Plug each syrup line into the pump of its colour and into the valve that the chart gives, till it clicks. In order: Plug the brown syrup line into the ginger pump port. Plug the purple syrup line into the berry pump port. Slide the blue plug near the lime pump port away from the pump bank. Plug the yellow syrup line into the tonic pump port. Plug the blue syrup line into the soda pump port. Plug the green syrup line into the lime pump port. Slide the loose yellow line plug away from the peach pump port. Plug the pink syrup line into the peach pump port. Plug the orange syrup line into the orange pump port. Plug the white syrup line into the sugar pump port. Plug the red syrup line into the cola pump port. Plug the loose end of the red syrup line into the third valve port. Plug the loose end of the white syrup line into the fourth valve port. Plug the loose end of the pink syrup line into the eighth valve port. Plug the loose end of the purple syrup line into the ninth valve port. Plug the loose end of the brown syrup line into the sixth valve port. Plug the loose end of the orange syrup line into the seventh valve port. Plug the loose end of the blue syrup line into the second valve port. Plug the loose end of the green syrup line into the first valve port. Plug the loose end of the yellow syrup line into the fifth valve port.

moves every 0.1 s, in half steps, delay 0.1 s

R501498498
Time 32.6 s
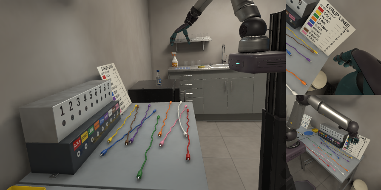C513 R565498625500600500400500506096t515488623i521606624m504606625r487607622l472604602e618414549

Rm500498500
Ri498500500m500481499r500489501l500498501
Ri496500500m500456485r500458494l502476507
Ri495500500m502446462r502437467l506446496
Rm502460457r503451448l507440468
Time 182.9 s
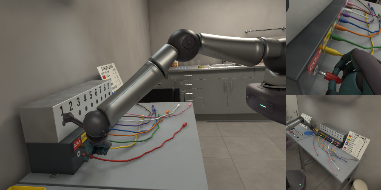C513 R442598427457590510522499598003t518534606i518558608m507545563r490542556l478541551e530503416

hold
hold
hold
R503496502
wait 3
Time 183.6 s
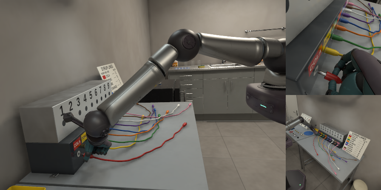C513 R442598427457590510521499598003t518534606i518558608m507545563r490542556l478541551e530502416

R498500503
R494502506
R493500507
R494496506
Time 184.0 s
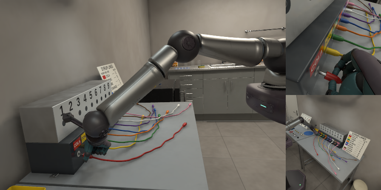C513 R441598427457590510521499598003t518534606i518558608m507545563r490542556l478541551e530503416

R495492504
R496490502500502500500
R494488501500504500500
R494488501499506502500
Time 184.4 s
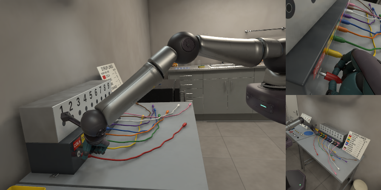C513 R440597427457590510522499598003t517534606i518558608m507545563r490542556l478541551e529504416

R496490502t504516491i504483488r500501500
hold
R498492503500500500500
hold
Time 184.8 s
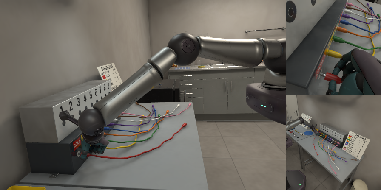C513 R439596427457590511524500597003t517534606i518558608m507545563r490543556l478541551e529506416

hold
hold
R495494504499506502500
R489494505499512502500
R484494506501514503500
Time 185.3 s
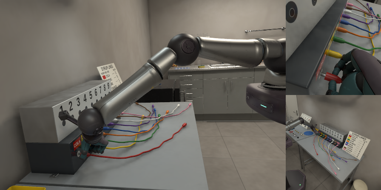C513 R439596427458590511525500597003t517534606i518558608m507545563r490543556l478541551e529506416

R484494506501514503500
R481494507501512503500
R479494510501512506500
R479494510501510506500
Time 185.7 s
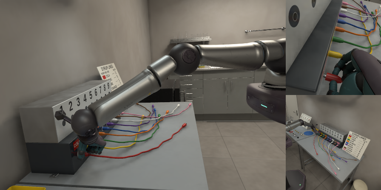C513 R437596427459590515533500594003t516534606i518558608m507545563r490543556l478541551e529514414

R482494509503506507500t505516491
R487494508503504507500
R490494508502500508500
R496496507502490508500
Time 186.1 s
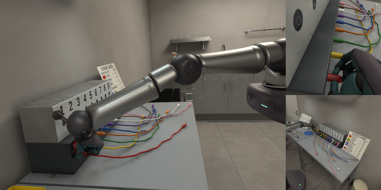C513 R435596428457589518537500593003t513534605i518558607m507545563r490543556l478541551e529521413

R503496507501480506500
R504496505502482504500
R501496506501490503500
hold
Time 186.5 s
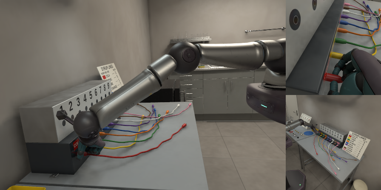C513 R436596428453587515529500596003t515534606i518558607m507545563r490543556l478541551e529511415

hold
hold
R502496504500496500500
R505498503500492500500
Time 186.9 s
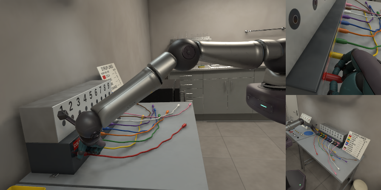C513 R436596428452587514528500596003t515534606i518558607m507545563r490543556l478541551e529510415

R507498504
R505498503t502513494i503486493
Rt500505498i501495498
Rt499499500i500501500
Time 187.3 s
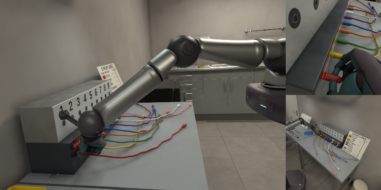C513 R436596428452587512525500597003t516533606i518558608m507545563r490543556l478541551e529507415

Rt500497500i500503500
Rt500495500i500505499
Rt500492500i499509499m500499505r500498503l500500503
Rt501493501i499507500m500499506r500497504l500499503
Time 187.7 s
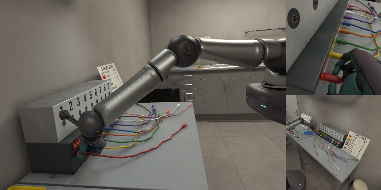C513 R436596428452587512525500597010t516529607i518562607m507545563r490543556l478541551e529507416

Rt501498500m500500506r500498507l501498506
R504494501t501501499m500500506
R514474500500506500500m499499505r500500504l500500503e506478492
R529452500498512499500l500500502
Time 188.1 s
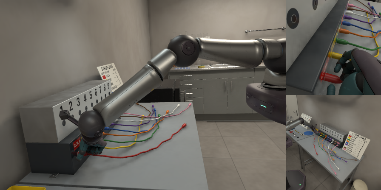C513 R437596428452587513525500597016t517525606i517568607m507544572r490540563l479539557e529507416

R551440510498524499500t500501500m500500502r500500502
R572444529497534498500
R587462546495540497500l500500501
R594476558493542496500
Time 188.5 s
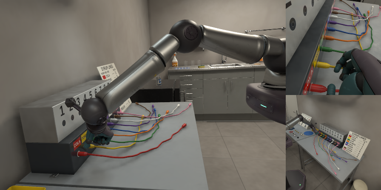C513 R446586431455587519540501592015t517526606i517568608m506544574r490540566l479539559e531496416

R597488563493544496500
R598490566493544496500
R598490566493544496500e516456537
R598490566493544496500
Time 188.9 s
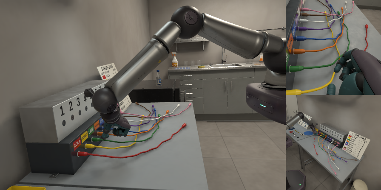C513 R463584442462589526563504578015t517526606i517568608m506544574r490540566l478539560e534485423

R598490566493544496500
R598488566493544496500
R598488566493544496500
R598488566493542496500
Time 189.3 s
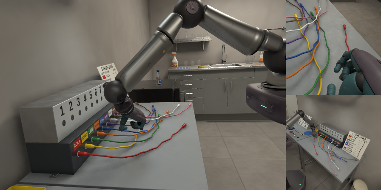C513 R481582454472591531581505558015t517526606i517568608m506544574r490540566l478539560e538477431

R596490565494542494500
R596488565494542494500
R595488563495544497500
R596488565495544497500
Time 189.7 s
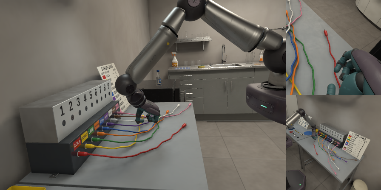C513 R499580466484593534594504534015t517526606i517568608m506544574r490540566l478539560e542470440

R595490566493544496500e529474546
R595490566493542496500
R594492565493542496500e535480562
R592492564495542497500e541486576
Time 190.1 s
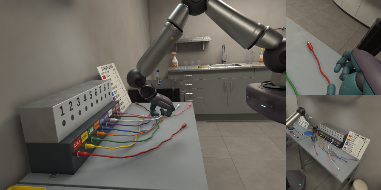C513 R516578478495594534600503507015t517526606i517568608m506544574r490540566l478539560e548465449

R586492562495544497500e543492577
R579492555494542498500e546496579
R565492543492542497500e545502576
R551494535494540498500e541506571
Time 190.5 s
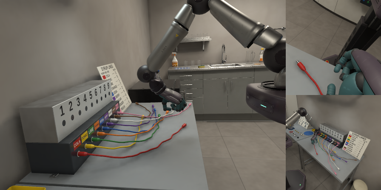C513 R532577488505595530598501480015t517526606i517568608m506544574r490540566l478539560e556462463

R532496521496534499500e529510553
R515498510497526501500e519510539
R503498502497514501500
hold
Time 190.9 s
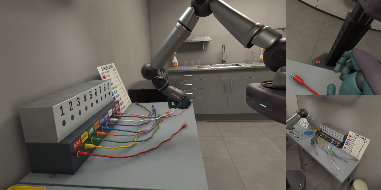C513 R537577492511596526592500461015t517526606i517568608m506544574r490540566l478539560e562463473

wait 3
R503500499
R504500498
hold
hold
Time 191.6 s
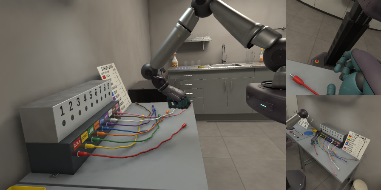C513 R537577492511596525592500460015t517526606i517568608m506544574r490540566l478539560e562464474

hold
R510514521500506500500e510518528
R518530546500512500500e514534548
R526550573500520500500e514552562
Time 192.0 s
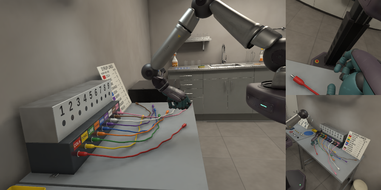C513 R538578494512596525591500458015t517526606i517568608m506544574r490540566l478539560e563464475

R528562584500522500500e519566573
R527578578500520500500e514576569
R524588562502514501500
R514584533502508501500
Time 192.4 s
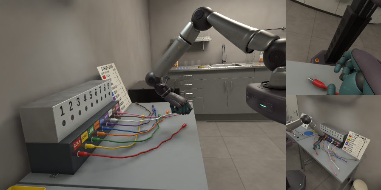C513 R543590508515596523585499447015t517526606i517568608m506544574r490540566l478539560e566476488

R507568514502504501500
R503540502
hold
R502502497
